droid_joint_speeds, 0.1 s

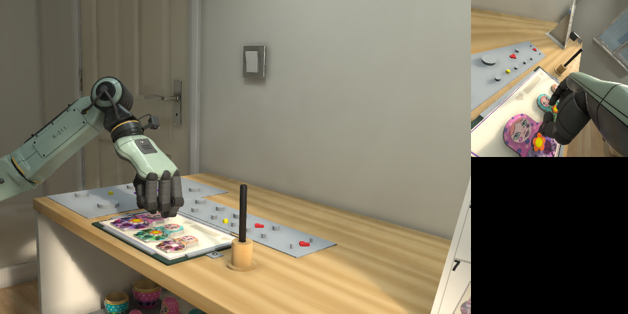R joints 48 21 109 -31 -105 41, 379 -471 834, 0 0 -100, -25 -97 0, 8, tips 22 37 129, 24 76 131, 8 53 89, -13 48 80. Torso joints 525. Camera -414 -1090 1140, 86 48 -18, 49 -87 3

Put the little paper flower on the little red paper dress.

[-0.42, 0.15, -0.23, -0.18, -0.11, 0.33, 0.93, 0.000, 0.000, 0.000, 0.000, 0.000, 0.000, 0.000, 0.000, 0.000, 0.000, 0.000, 0.000, 0.000]
